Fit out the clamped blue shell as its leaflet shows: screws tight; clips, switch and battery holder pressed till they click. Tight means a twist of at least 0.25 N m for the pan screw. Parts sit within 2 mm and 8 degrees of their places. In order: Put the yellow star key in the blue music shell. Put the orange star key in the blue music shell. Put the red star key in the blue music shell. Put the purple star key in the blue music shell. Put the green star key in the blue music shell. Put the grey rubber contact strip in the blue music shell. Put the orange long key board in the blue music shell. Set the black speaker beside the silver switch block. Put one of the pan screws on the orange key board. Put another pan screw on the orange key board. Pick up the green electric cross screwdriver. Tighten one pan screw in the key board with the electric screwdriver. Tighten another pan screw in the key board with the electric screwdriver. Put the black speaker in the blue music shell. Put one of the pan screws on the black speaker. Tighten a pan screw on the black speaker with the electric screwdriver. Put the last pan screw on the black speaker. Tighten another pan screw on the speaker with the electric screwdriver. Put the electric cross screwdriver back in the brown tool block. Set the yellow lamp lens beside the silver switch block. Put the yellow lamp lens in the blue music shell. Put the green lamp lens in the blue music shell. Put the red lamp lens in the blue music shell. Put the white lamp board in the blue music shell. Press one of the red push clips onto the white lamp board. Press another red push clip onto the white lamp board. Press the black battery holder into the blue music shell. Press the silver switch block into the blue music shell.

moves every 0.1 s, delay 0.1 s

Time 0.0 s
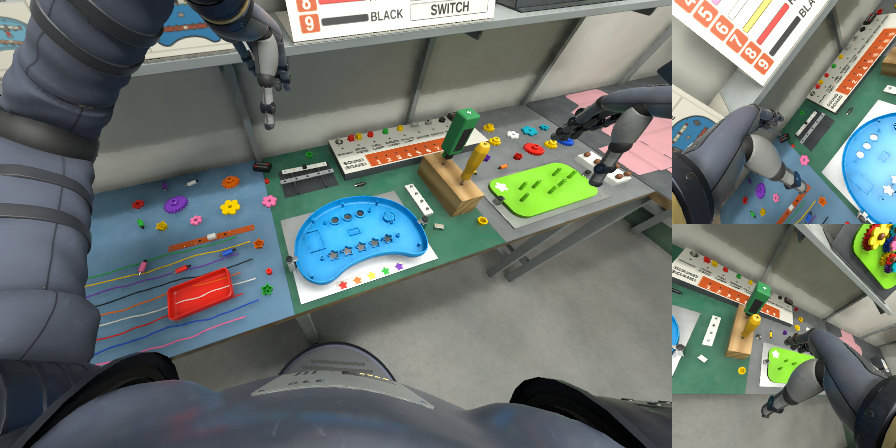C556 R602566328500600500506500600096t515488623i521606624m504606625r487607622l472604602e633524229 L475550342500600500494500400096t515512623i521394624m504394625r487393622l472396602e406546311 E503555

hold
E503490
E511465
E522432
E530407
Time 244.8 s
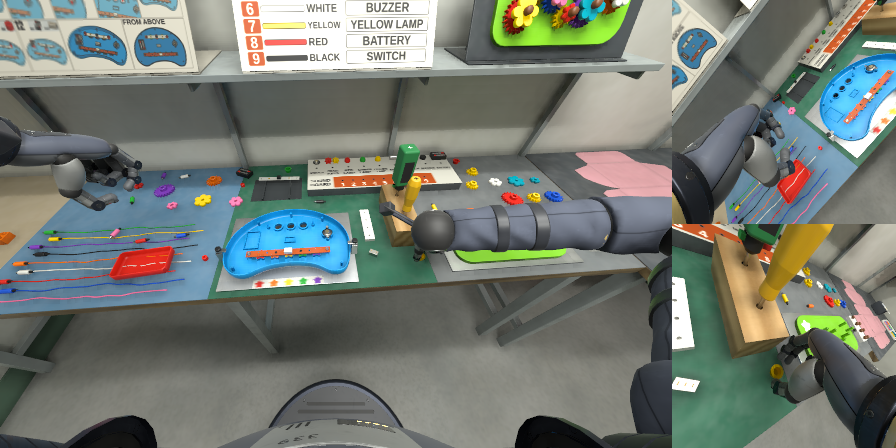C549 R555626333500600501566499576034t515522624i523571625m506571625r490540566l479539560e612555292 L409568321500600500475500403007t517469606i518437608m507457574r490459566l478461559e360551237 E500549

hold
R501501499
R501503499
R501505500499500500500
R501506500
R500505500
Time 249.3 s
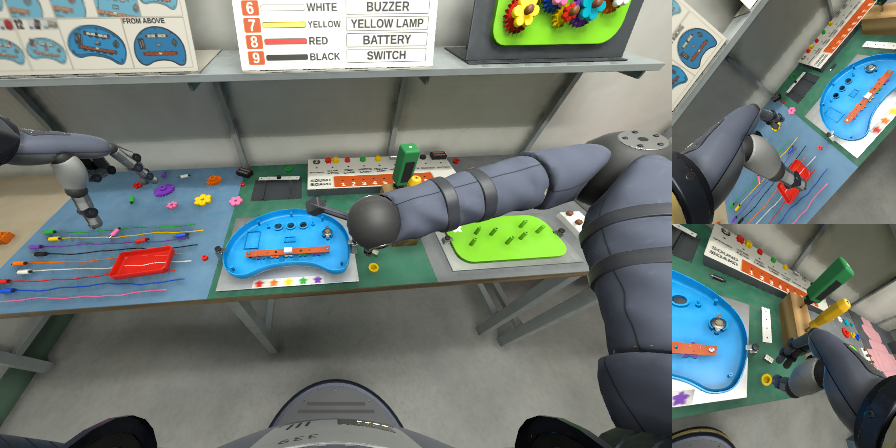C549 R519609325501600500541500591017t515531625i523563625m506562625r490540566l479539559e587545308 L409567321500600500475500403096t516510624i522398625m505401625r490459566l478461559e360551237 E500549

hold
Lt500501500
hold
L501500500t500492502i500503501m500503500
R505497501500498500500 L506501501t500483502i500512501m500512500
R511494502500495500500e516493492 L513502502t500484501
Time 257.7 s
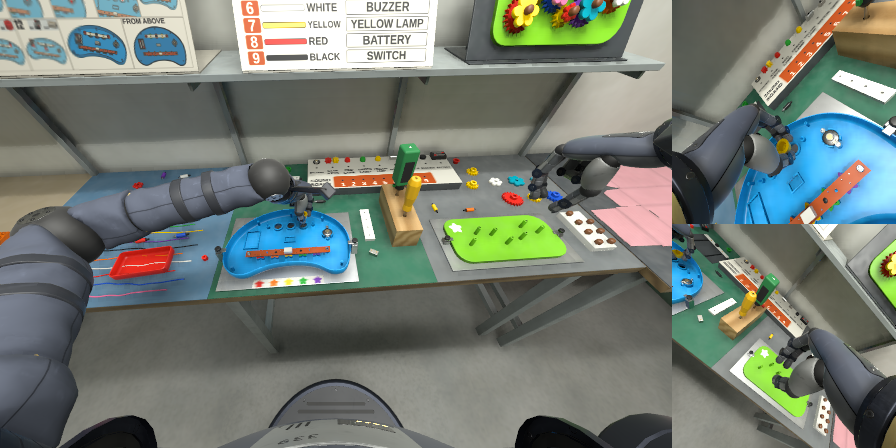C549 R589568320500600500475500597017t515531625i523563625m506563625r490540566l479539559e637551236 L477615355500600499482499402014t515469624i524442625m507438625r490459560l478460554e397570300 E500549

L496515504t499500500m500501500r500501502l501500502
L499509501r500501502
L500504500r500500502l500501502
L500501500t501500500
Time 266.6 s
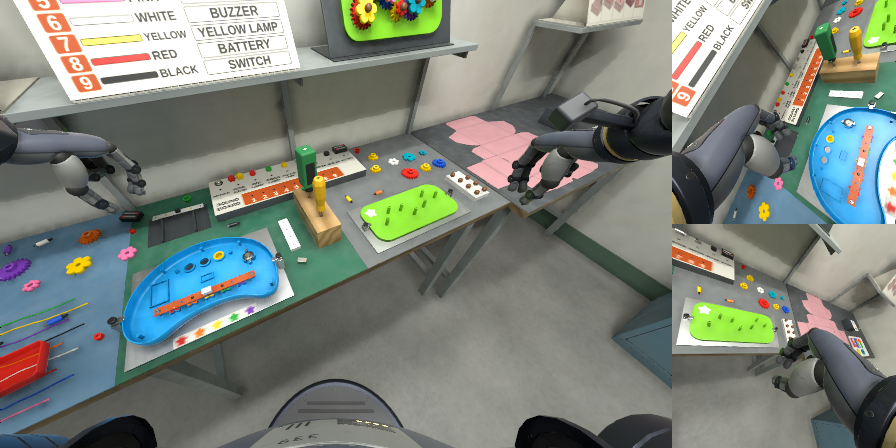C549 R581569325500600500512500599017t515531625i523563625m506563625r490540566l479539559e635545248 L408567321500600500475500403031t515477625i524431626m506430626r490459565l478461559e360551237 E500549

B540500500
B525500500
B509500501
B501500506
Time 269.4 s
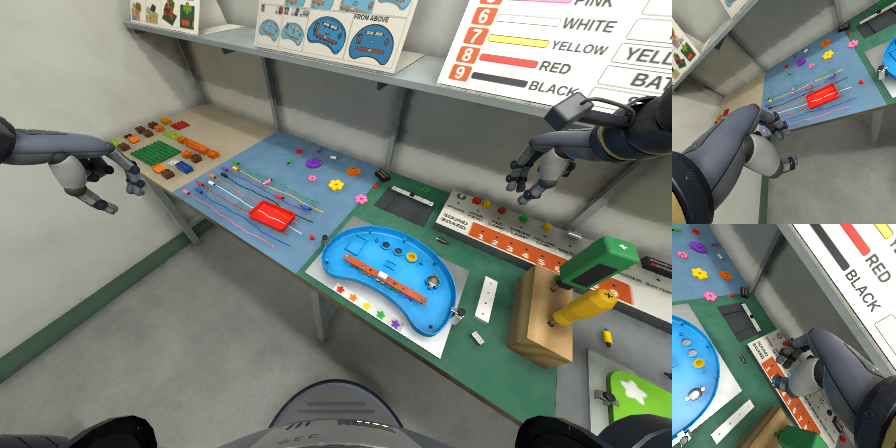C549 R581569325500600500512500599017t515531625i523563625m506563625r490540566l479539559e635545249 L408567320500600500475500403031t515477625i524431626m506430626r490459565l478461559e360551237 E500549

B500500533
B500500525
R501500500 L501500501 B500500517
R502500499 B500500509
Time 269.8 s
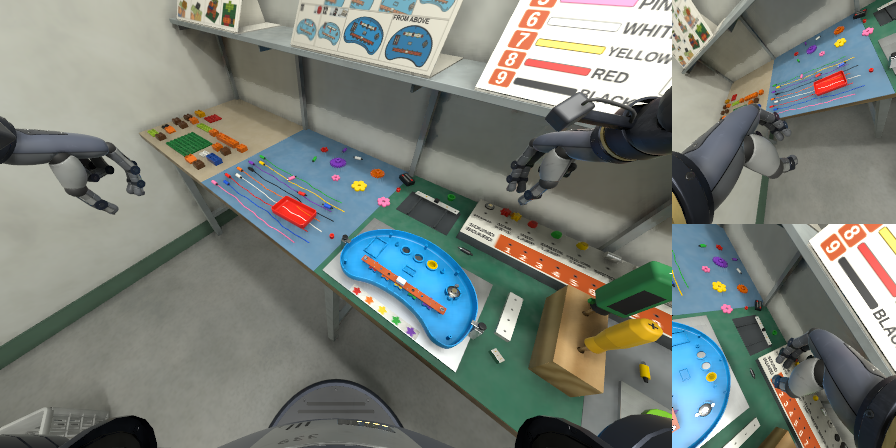C549 R581569325500600500512500599017t515531625i523563625m506563625r490540566l479539559e635545249 L408567321500600500475500403031t515477625i524431626m506430626r490459565l478461559e360551237 E500549

hold
L501499500
hold
L500500500
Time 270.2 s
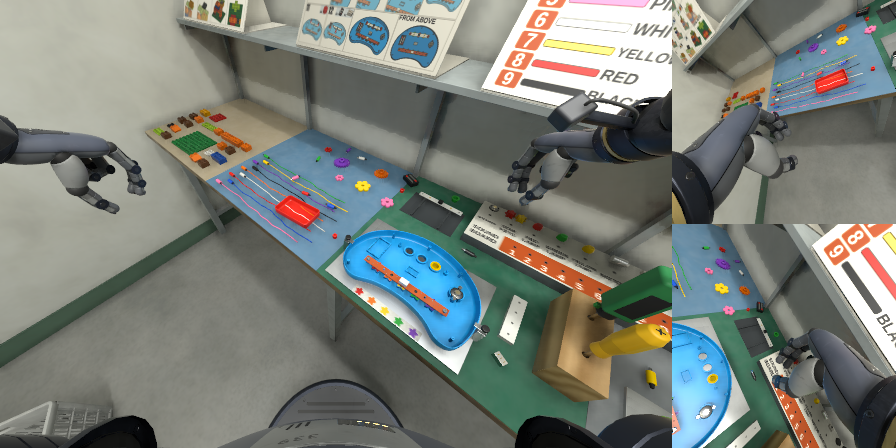C549 R581569325500600500512500599017t515531625i523563625m506563625r490540566l479539559e635545248 L409567321500600500475500403031t515477625i524431626m506430626r490459565l478461559e360551238 E500549

hold
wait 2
R501505503500502500500t500495500i500505500m500506500
R501512508500505500500t500492500i500508500m500509500
R502520513500509500500
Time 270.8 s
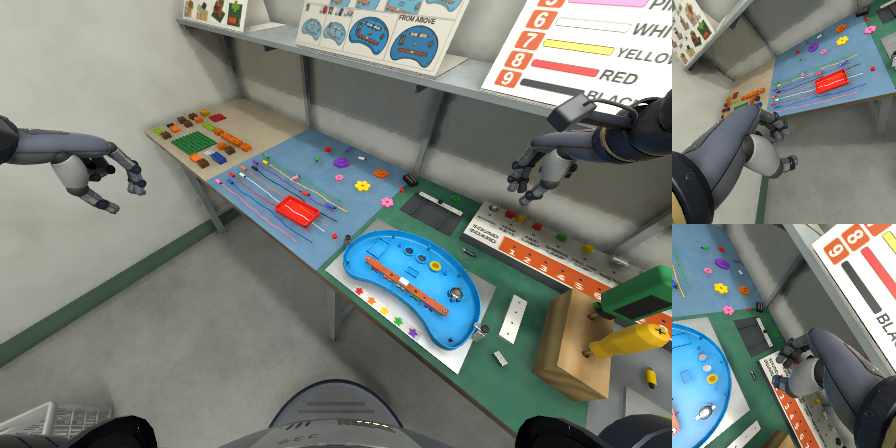C549 R581569326500600500513500599019t515530625i523564625m506564625r490540566l479539559e635545249 L409567321500600500475500403031t515477625i524431626m506430626r490459565l478461559e360551238 E500549

R504527518500512500500
R506534523500515500500
R506539528500517500500
R507542530500519500500
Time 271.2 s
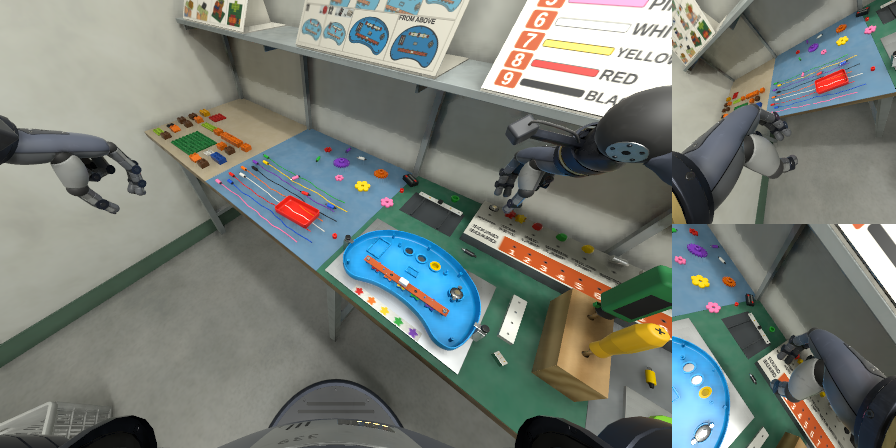C549 R583583334500600500533501595033t515523625i523571625m506571625r490540566l479539559e633546257 L408567321500600500475500403031t515477625i524431626m506430626r490459565l478461559e360551238 E500549

R507542532501519500500
R509539534501519499500e487502532
R510536535501519499500e484502534
R510533538501519500500e480504537
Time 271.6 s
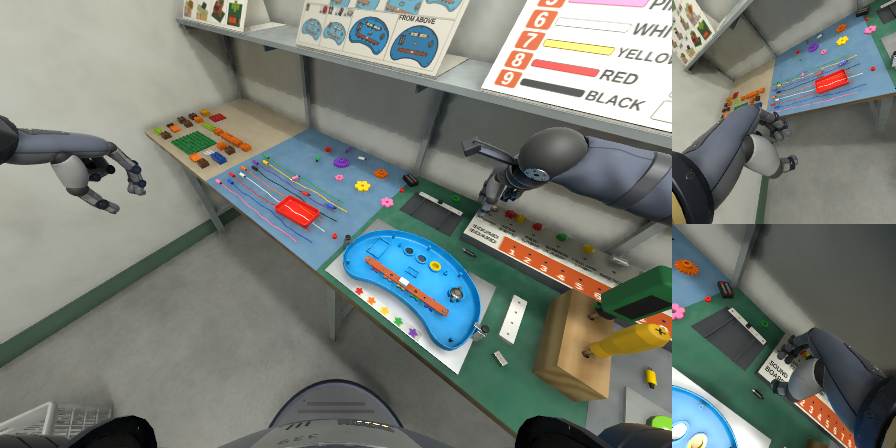C549 R587600348500600500557500582033t515523625i523571625m506571625r490540566l479539559e628547271 L408567321500600500475500403031t515477625i524431626m506430626r490459565l478461559e360551237 E500549

R509531541500518500500
R510527543500518500500
R512525544501519500500
R512522545501519500500
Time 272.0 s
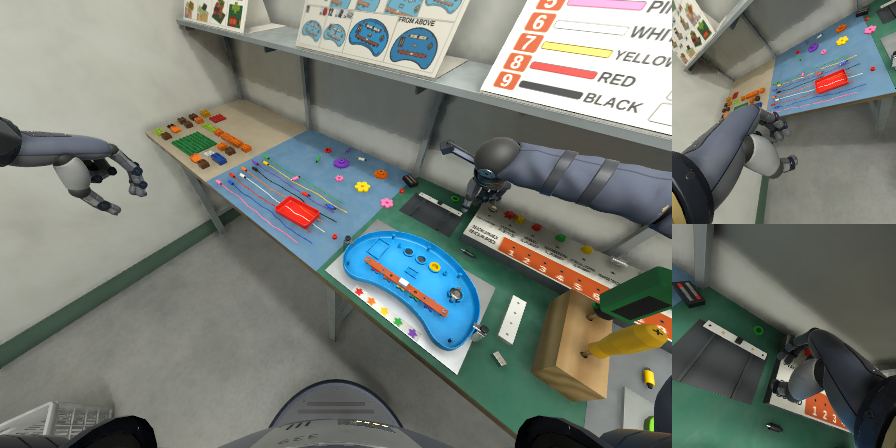C549 R591614366500600499577501563033t515523625i523571625m506571625r490540566l479539559e617552287 L409568321500600500475500403031t515477625i524431626m506430626r490459565l478461559e360551237 E500549

R511519544501519499500e462509538
R511516539501517499500
R510514533501514500500
R507513524501510500500
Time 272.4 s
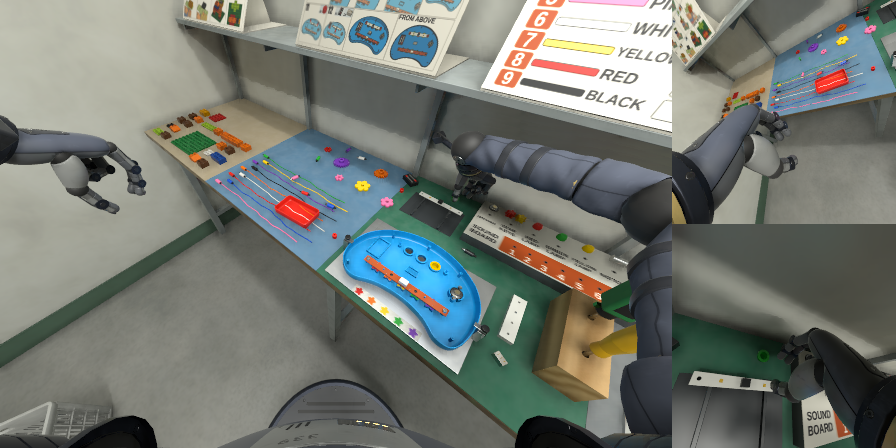C549 R596621383500600500591500541033t515523625i523571625m506571625r490540566l479539559e602556300 L409567321500600500475500403031t515477625i524431626m506430626r490459565l478461559e360551237 E500549

R504511515501507500500
R501508508500504500500
R500506503500502500500
hold
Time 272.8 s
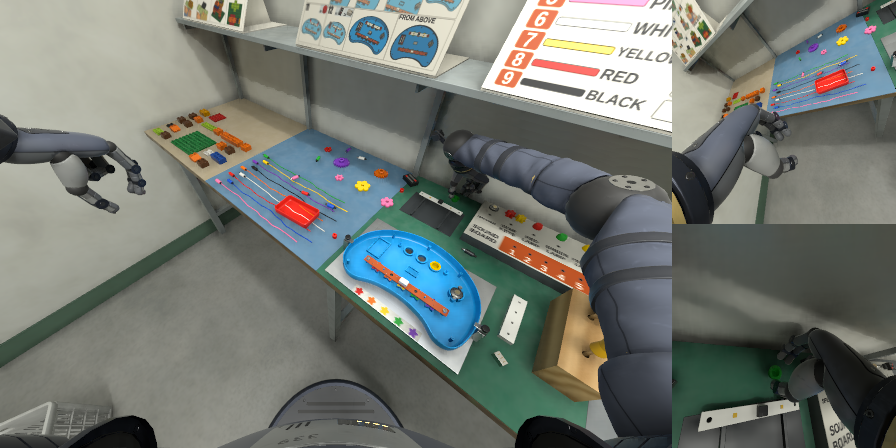C549 R598626389500600499595501533033t515523625i523571625m506571625r490540566l479539559e595560304 L409567321500600500475500403031t515477625i524431626m506430626r490459565l478461559e360551238 E500549

R500500500
hold
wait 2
R499501499
R499503498
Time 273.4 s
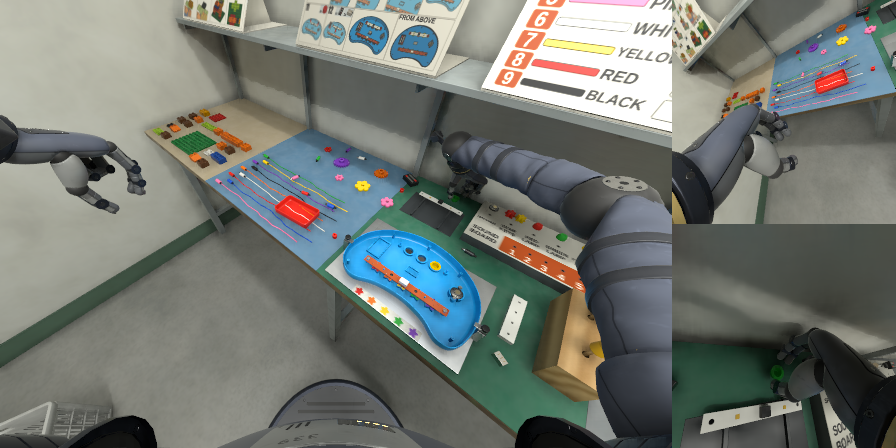C549 R598626389500600500595500532033t515523625i523571625m506571625r490540566l479539559e595560304 L409567321500600500475500403031t515477625i524431626m506430626r490459565l478461559e360551238 E500549

R500505498
R500506500501500499500
R499505500
R499504500500500500500
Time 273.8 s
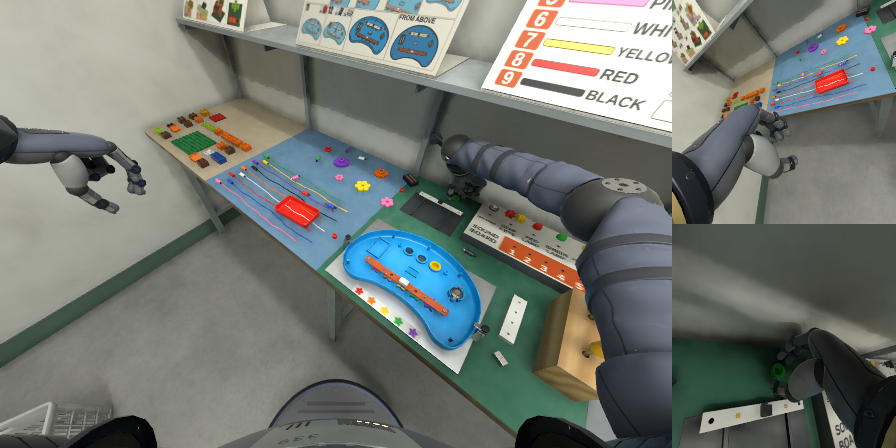C549 R597628389501600501595499532033t515523625i523571625m506571625r490540566l479539559e595561304 L408567321500600500475500403031t515477625i524431626m506430626r490459565l478461559e360551238 E500549

hold
hold
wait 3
R500501499
R500502499
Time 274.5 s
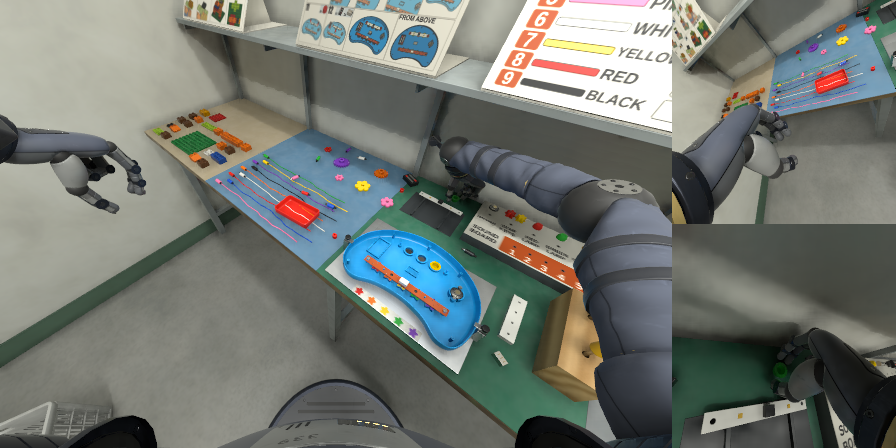C549 R597629389500600501595500532033t515523625i523571625m506571625r490540566l479539559e595561304 L409567321500600500475500403031t515477625i524431626m506430626r490459565l478461559e360551238 E500549

hold
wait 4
Rt500507500i500496500m500495500
hold
Rt500507500i500496500m500495500
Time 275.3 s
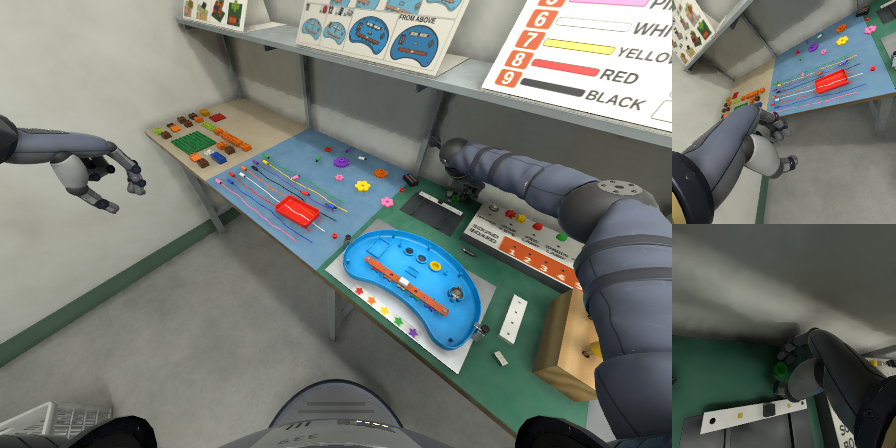C549 R597630389500600500595500532031t515524625i523570625m506571625r490540566l479539559e595561304 L409567321500600500475500403031t515477625i524431626m506430626r490459565l478461559e360551238 E500549

Rt500504500i500496500m500495500
Ri500496500m500495500
Rt500501500i500495500
R500496500t500506498i500499500m500499499
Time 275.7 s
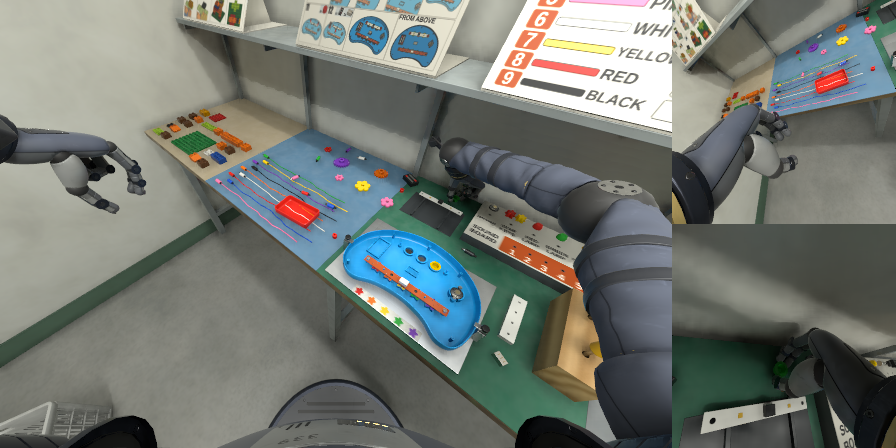C549 R597630389500600501595500532020t515529625i524565625m506564626r490540566l479539559e595561304 L409567321500600500475500403031t515477625i524431626m506430626r490459565l478461559e360551238 E500549

R500489500t500509497r500500497l500500497
R496483495500499500500t501511497i500498499m500497498
R489480487500498500500t501507499
R481480478500497500500i499495499m500496499r500500497l500500498e518484490
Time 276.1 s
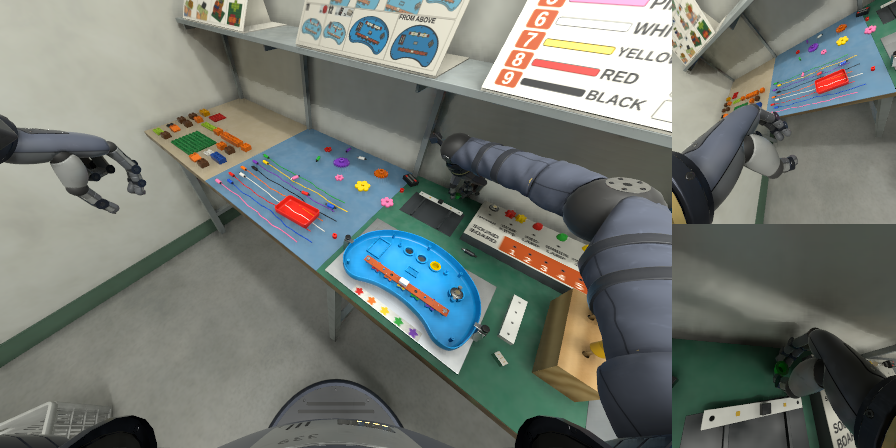C549 R596625387500600501594499533015t515535623i524565626m506564625r491540563l479539557e598558302 L409567321500600500475500403031t515477625i524431626m506430626r490459565l478461559e360551237 E500549

R472484470500496500500l500501498
R468488466500495500500t500504499
R467491465499495500500i500497499r499501498l500501498
R468492466499496501500i500498499
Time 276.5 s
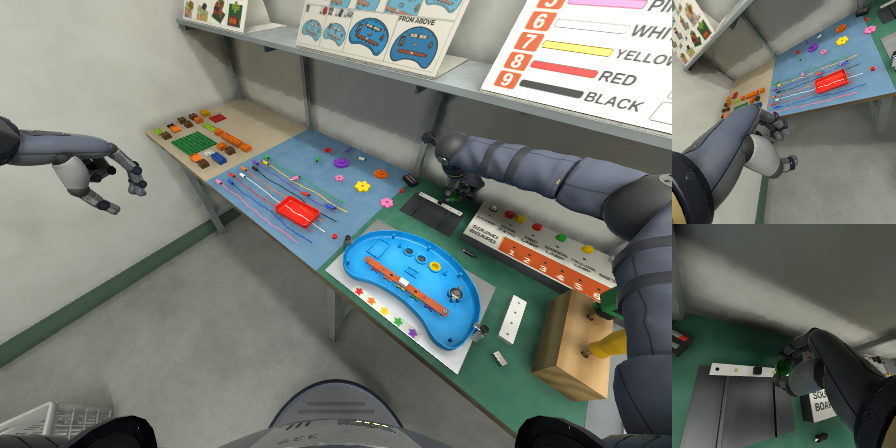C549 R584619375501600502592499539015t515534624i523564625m506563625r491540561l479540555e605554298 L409567321500600500475500403031t515477625i524431626m506430626r490459565l478461559e360551237 E500549

R469493467499496501500t500504499m500498500e506494495 Le500501500
R469493467499496500500r500501500l501500500e502493498
R468494466499496500500e501494499
R468495465499496500500t500505499m500497499
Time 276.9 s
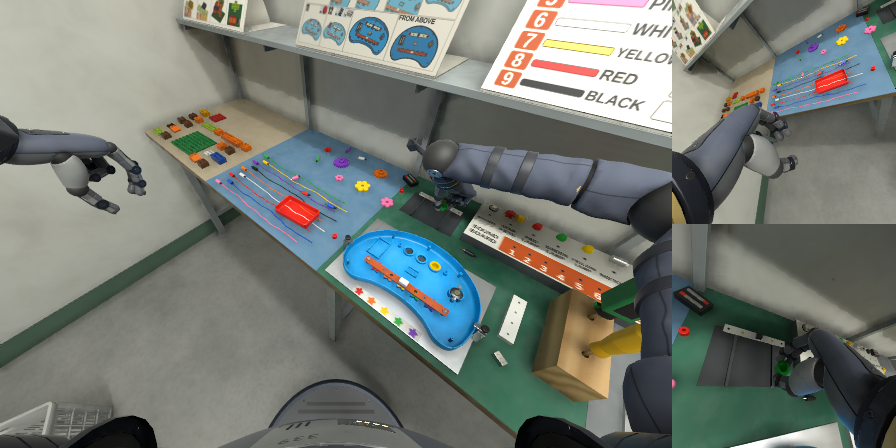C549 R572615362500600501590499544015t515534624i524564625m506563625r490541559l478541554e607551296 L408567321500600500475500403031t515477625i524431626m506430626r490459565l478461559e360551238 E500549

R468495465499496500500
R468497464499495500500t500504499
R468500465499495501500m500498499e492499506
R470505468499496501500t500502499i500499500m500499499l500499501e487493509
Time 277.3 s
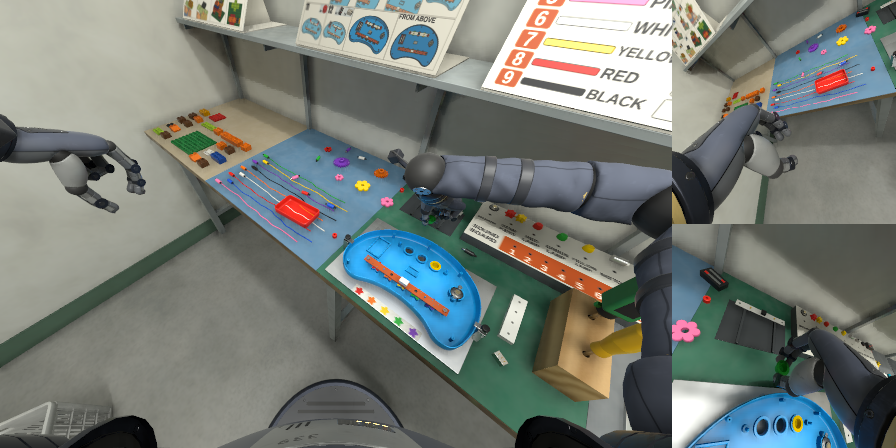C549 R557613345501600501586499551015t515534624i524564625m506563625r490541560l479541554e605551298 L408567321500600500475500403031t515477625i524431626m506430626r490459565l478461559e360551238 E500549

R474510473499496500500r500500501e486495510
R481515481499497500500r500500502l500499502e487503509
R489517489499498500500t501504499i499497499m500498499r500500501l500500501
R495515495t501505499m500497499l500501500
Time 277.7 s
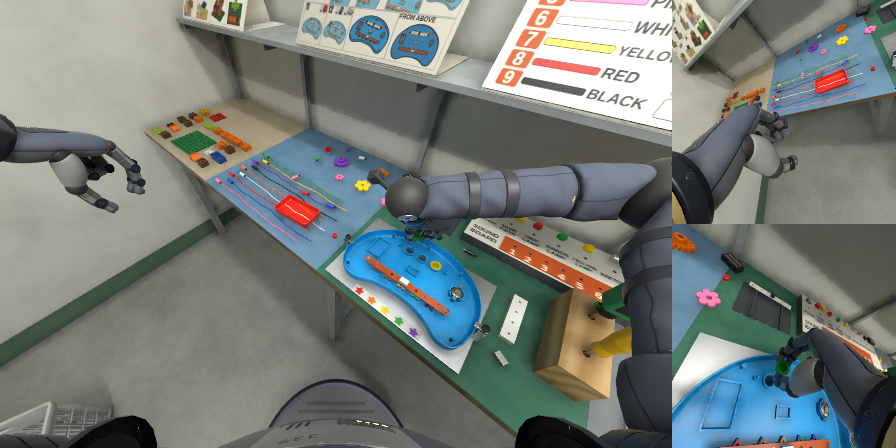C549 R547618335500600501584499555015t515533624i524564625m506563625r490541561l478540555e601551301 L409567321500600500475500403031t515477625i524431626m506430626r490459565l478461559e360551238 E500549

R499511498500499501500r500500498l500501499
R500506499l501500498
R500502499500500500500
Rr500501499
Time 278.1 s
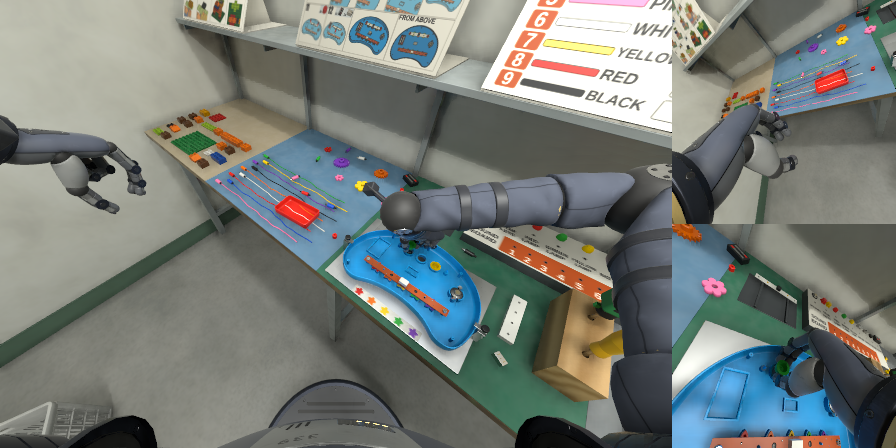C549 R546622334500600500583500556014t516533624i523564625m506563625r490541560l479540554e600553301 L408567321500600500475500403031t515477625i524431626m506430626r490459565l478461559e360551237 E500549

hold
hold
hold
R500503499502500498500
R500506498503500497500
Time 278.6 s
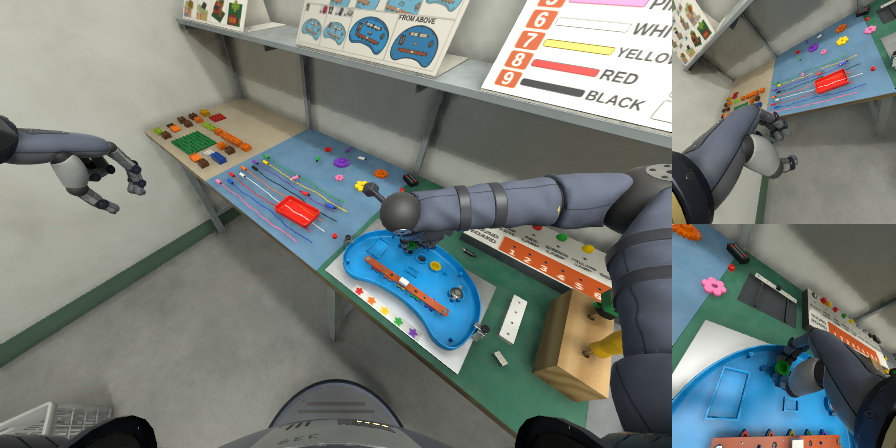C549 R546622334500600500583500555014t516533624i523564625m506563625r490542559l479540553e600553301 L408567321500600500475500403031t515477625i524431626m506430626r490459565l478461559e360551237 E500549

hold
R500501499
hold
hold
hold
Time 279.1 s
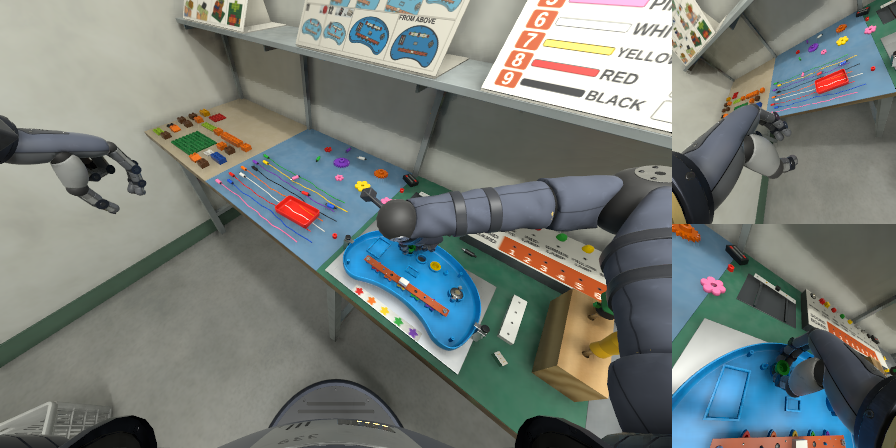C549 R546623334503600503583496555014t516533624i523564625m506563625r490542559l479540553e599554302 L408567321500600500475500403031t515477625i524431626m506430626r490459565l478461559e360551238 E500549

hold
hold
R500500499
R500499499
R500499499
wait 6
Rt500502500i500499500m500499500
Rt500501500i500499500m500499500
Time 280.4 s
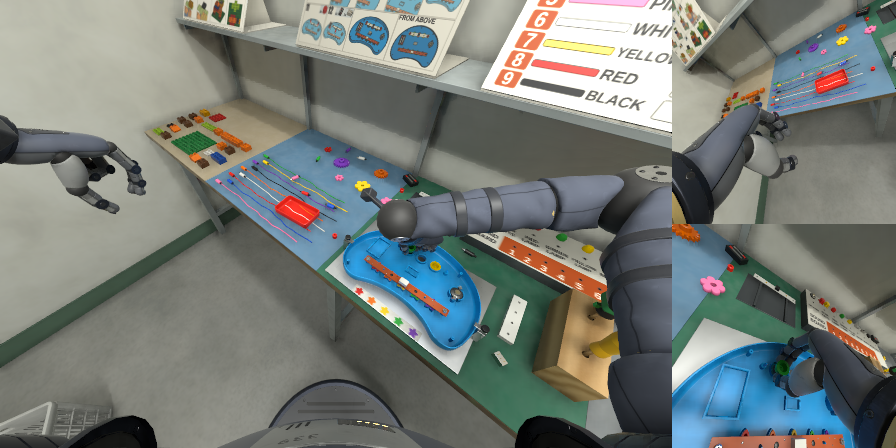C549 R546623333503600503583496555014t516533624i523564625m506563625r490542559l479540553e599554302 L409567321500600500475500403031t515477625i524431626m506430626r490459565l478461559e360551237 E500549

Rt500499500i500502500m500502500
Rt500497500i500503500m500503500
Rt500496500i500504500m500504500
Rt500491500i500507500m500507500r500500502l500500502
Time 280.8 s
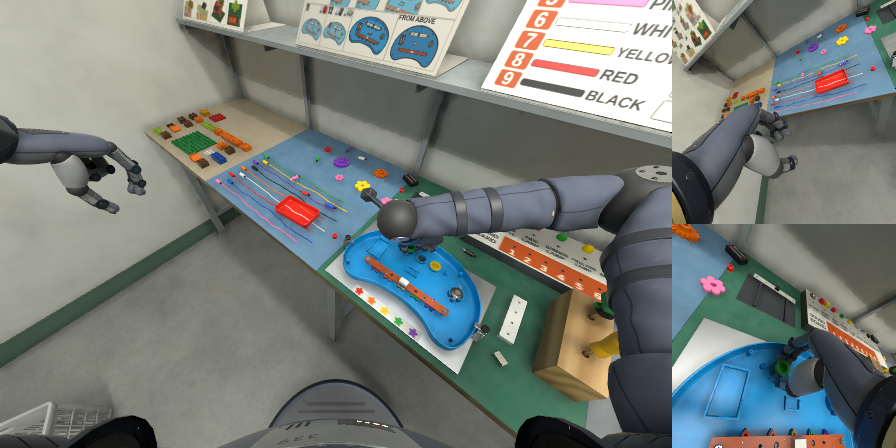C549 R546623333503600503583496555019t515531625i523566625m506565625r490542559l479540553e599554302 L409567321500600500475500403031t515477625i524431626m506430626r490459565l478461559e360551237 E500549

Ri500504500r500500503
Rt500494500r499501503
Rr500500502l500500502
Rr500500502
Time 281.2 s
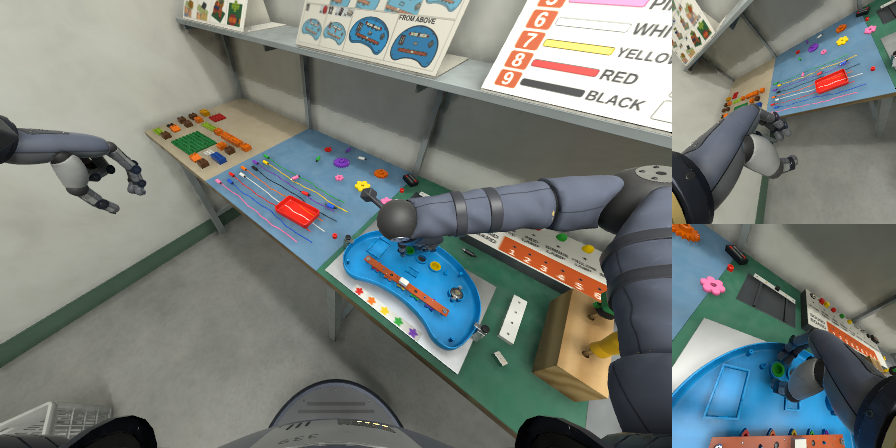C549 R546623333503600503583496555032t515524625i523571625m506571625r490542561l479540555e599554302 L409567321500600500475500403031t515477625i524431626m506430626r490459565l478461559e360551237 E500549

R500496500i500501500r500500502l500500502
R500490499r500500502l500500502
R506484500500499499500
R518481501500497499500r500499501
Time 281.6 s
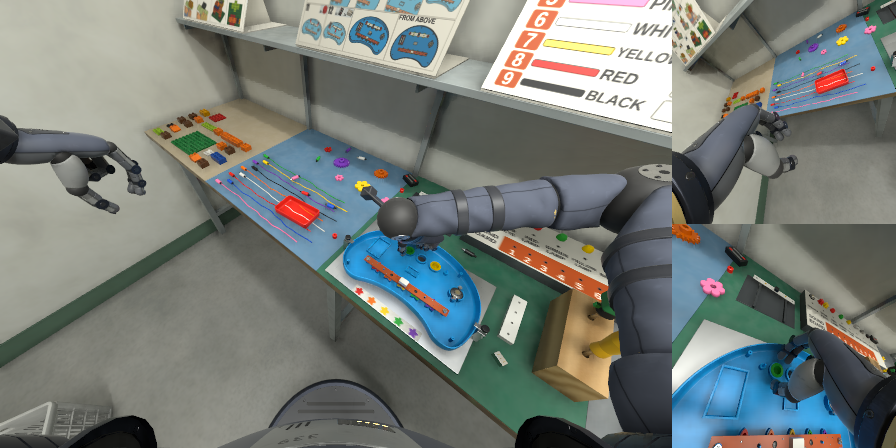C549 R546621333503600503583496555034t515523625i523571625m506571625r490542564l478540558e599553302 L409567321500600500475500403031t515477625i524431626m506430626r490459565l478461559e360551237 E500549

R533484502500496500500l500499501e532485476
R546489503500495501500r500499501e541488465
R553494503500494501500e543495457
R555498504500494500500r500499501l501500501e540499454
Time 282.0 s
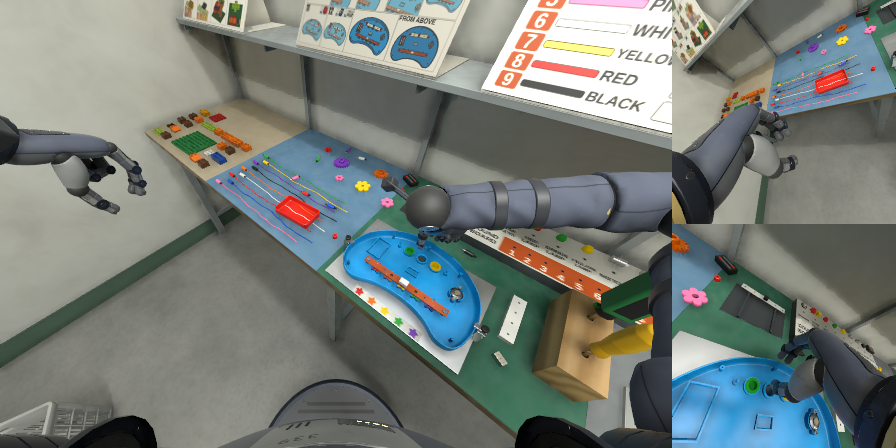C549 R559615334503600503580496560034t515523625i523572625m506571625r490541565l478539559e611548292 L409567321500600500475500403031t515477625i524431626m506430626r490459565l478461559e360551237 E500549

R554499505500494500500e536501452
R554497505500494500500e530502452
R554498504500494500500e526504452
R553499504500494500500
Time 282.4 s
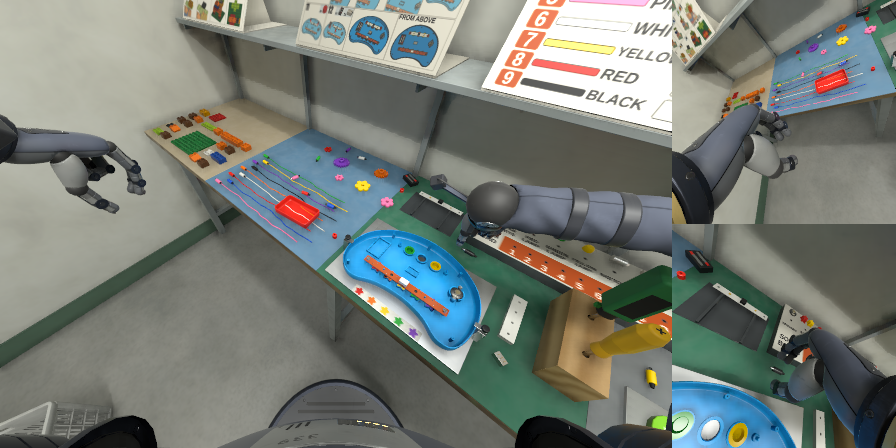C549 R585613336502600503573497568034t515523625i523572625m506571625r490540566l479539560e630548267 L409567321500600500475500403031t515477625i524431626m506430626r490459565l478461559e360551238 E500549

R554500502500494500500
R554499500500494500500
R555498497500494500500
R555499493500494500500
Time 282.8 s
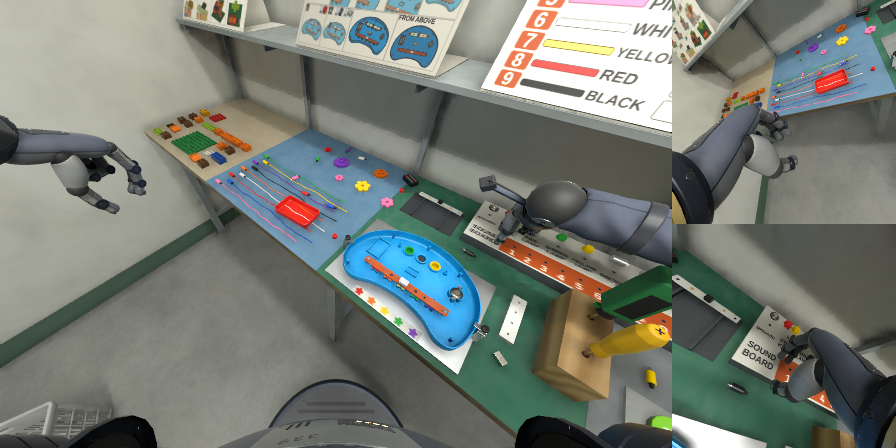C549 R608614337501600502567498574034t515523625i523572625m506571625r490540566l479539560e636552248 L408567321500600500475500403031t515477625i524431626m506430626r490459565l478461559e360551237 E500549

R553500488500495500500
R551499484501495500500
R550499479
R548499474500499500500e498510462
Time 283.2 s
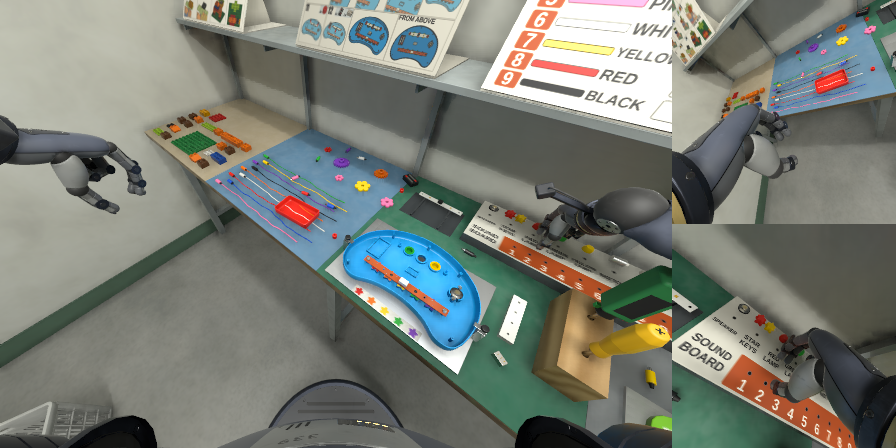C549 R631613331501600503561497579034t515523625i523572625m506571625r490540566l479539560e637555230 L408567321500600500475500403031t515477625i524431626m506430626r490459565l478461559e360551237 E500549

R546498470e496513463
R543498467
R540499463
R537501461
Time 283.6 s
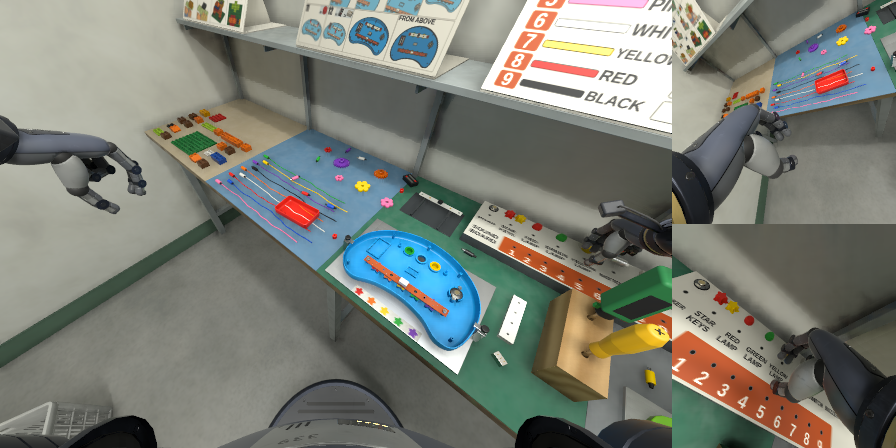C549 R648613320500600503560498580034t515523625i523572625m506571625r490540566l479539560e636560218 L409567321500600500475500403031t515477625i524431626m506430626r490459565l478461559e360551237 E500549

R535502460
R535502459499500500500
R535502458e489507473
R535502459e489508476
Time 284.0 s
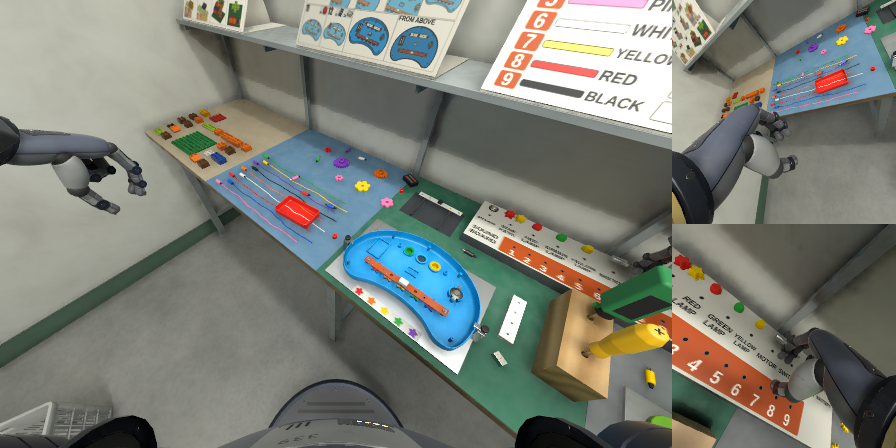C549 R664614303501600502560498580034t515523625i523572625m506571625r490540566l479539560e632562203 L408567321500600500475500403031t515477625i524431626m506430626r490459565l478461559e360551237 E500549

R536501460500501500500e489506478
R537501460e491503483
R539502460e493504488
R541503462e496505494
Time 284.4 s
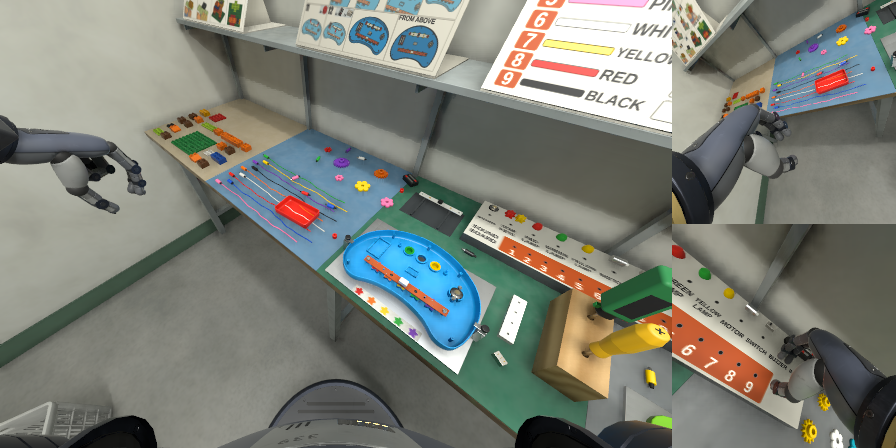C549 R681614283500600502561498579034t515523625i523572625m506571625r490540566l479539560e626565193 L409567321500600500475500403031t515477625i524431626m506430626r490459565l478461559e360551237 E500549

R543503467499500500500e500504502
R545503473e505503511
R541502482499504500500
R532502492500511499500
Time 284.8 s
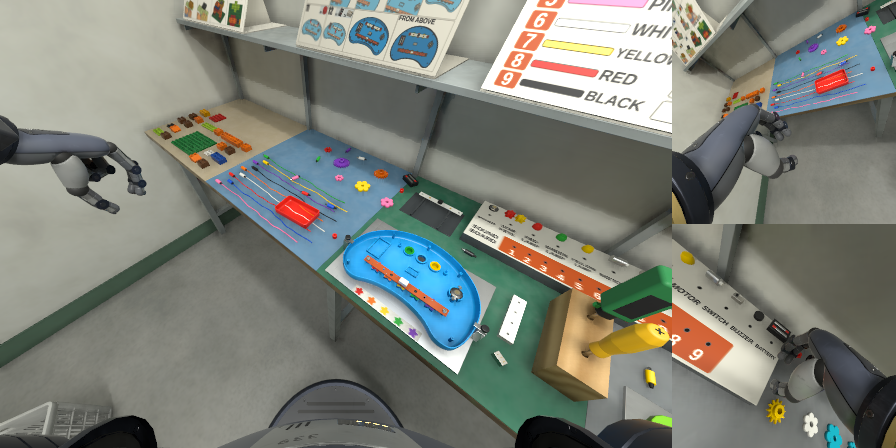C549 R700615269500600501562499579034t515523625i523572625m506571625r490540566l479539560e628566197 L408567321500600500475500403031t515477625i524431626m506430626r490459565l478461559e360551238 E500549

R524502502500517499500
R520501508499519499500
R518501513499519499500
R516502516500519500500
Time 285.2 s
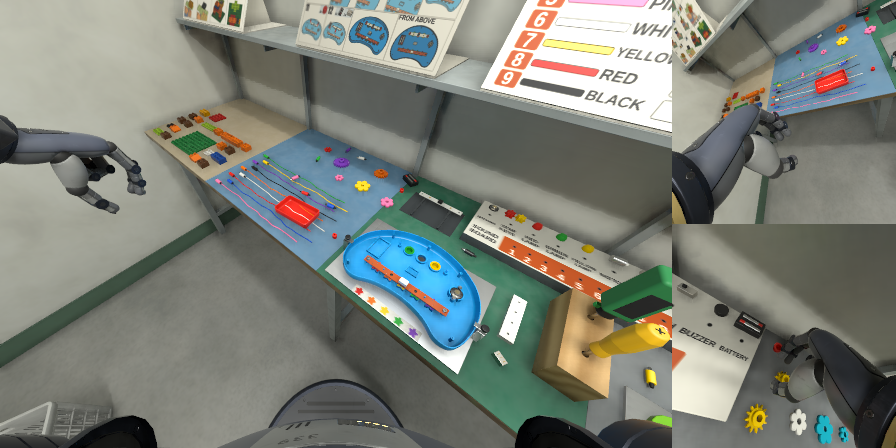C549 R709616270500600501576499565034t515523625i523572625m506571625r490540566l479539560e631564202 L409567321500600500475500403031t515477625i524431626m506430626r490459565l478461559e360551238 E500549

R515503516500519500500
R515504516499519499500
R515507515499519499500
R515508515500519500500
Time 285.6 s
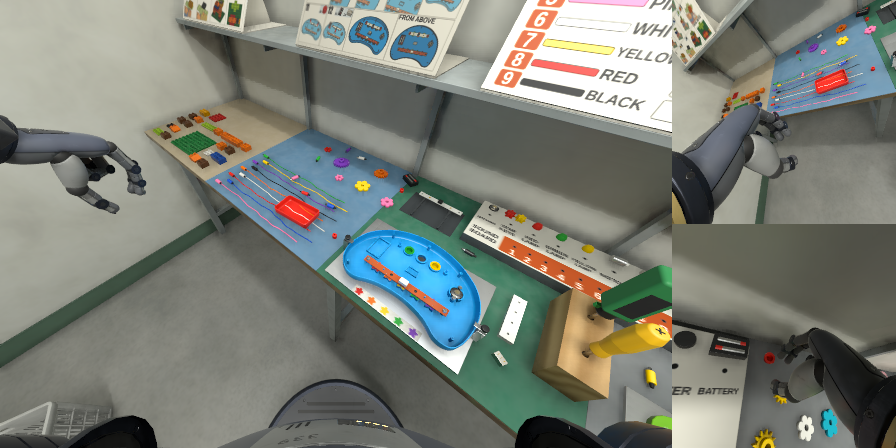C549 R717618277500600500593500537034t515523625i523572625m506571625r490540566l479539560e635559216 L408567321500600500475500403031t515477625i524431626m506430626r490459565l478461559e360551238 E500549

R513510512500518500500
R509512509500516500500
R505511505500512499500
R502509501500508499500
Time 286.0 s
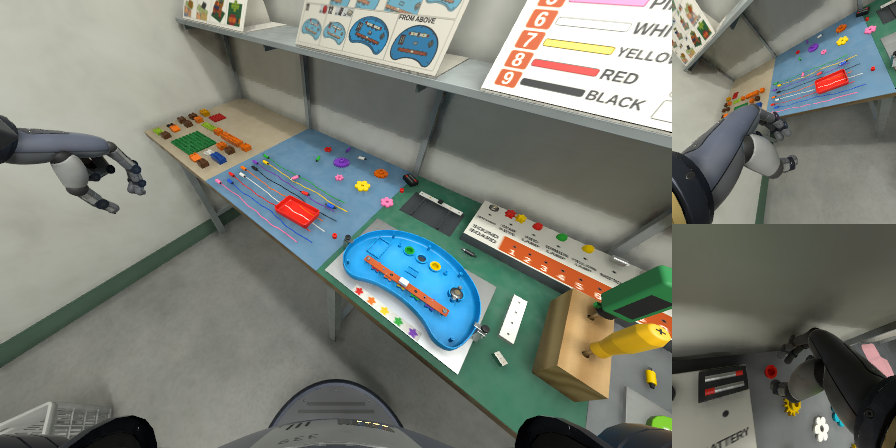C549 R722622282500600501599500513034t515523625i523572625m506571625r490540566l479539560e637556228 L408567321500600500475500403031t515477625i524431626m506430626r490459565l478461559e360551237 E500549

R501508499500505500500
R500507499
R500505500
hold
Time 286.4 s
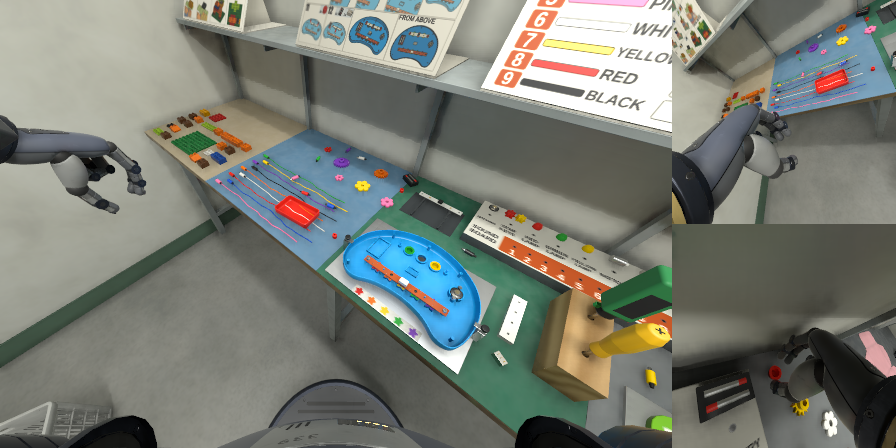C549 R722626282500600500600500507034t515523625i523572625m506571625r490540566l479539560e637556230 L408567321500600500475500403031t515477625i524431626m506430626r490459565l478461559e360551238 E500549

hold
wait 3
R499501500
R498503499
R498506499499501500500
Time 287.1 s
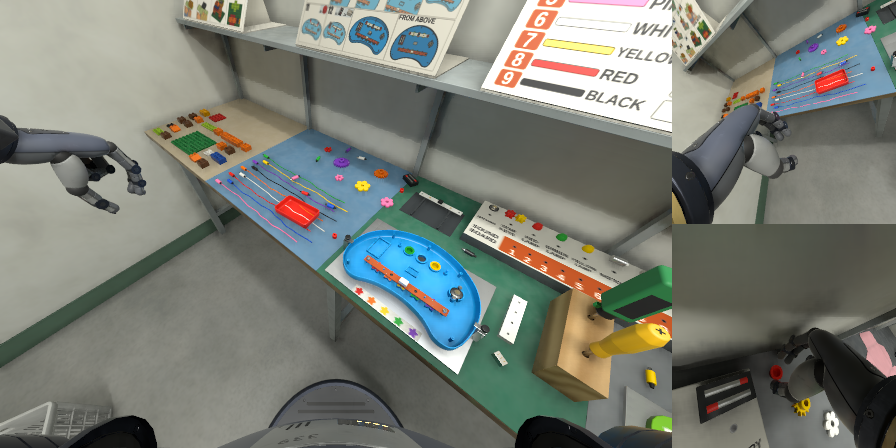C549 R722626282500600501600500507034t515523625i523572625m506571625r490540566l479539560e637556230 L408567321500600500475500403031t515477625i524431626m506430626r490459565l478461559e360551238 E500549

R499507500
R500507501500500500500
R500506500
R499503500
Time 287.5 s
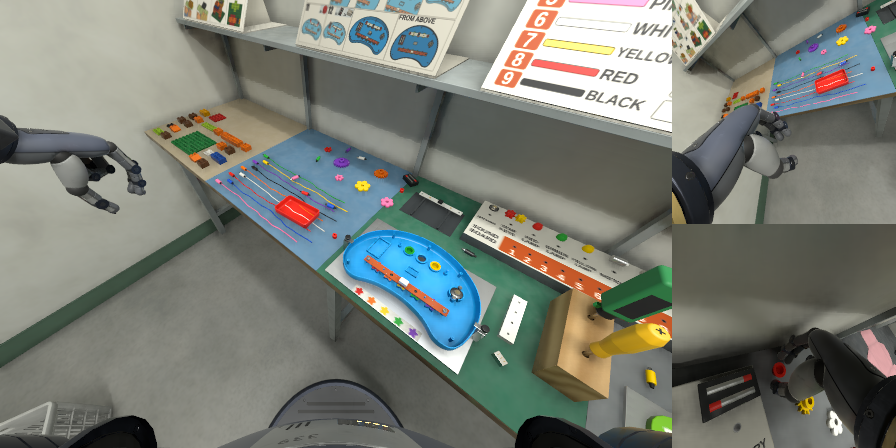C549 R722629281500600500600500506034t515523625i523572625m506571625r490540566l479539560e637556231 L409567321500600500475500403031t515477625i524431626m506430626r490459565l478461559e360551237 E500549

hold
hold
R500500500
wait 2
Rt500506500i500493500m500495500
Ri500490500
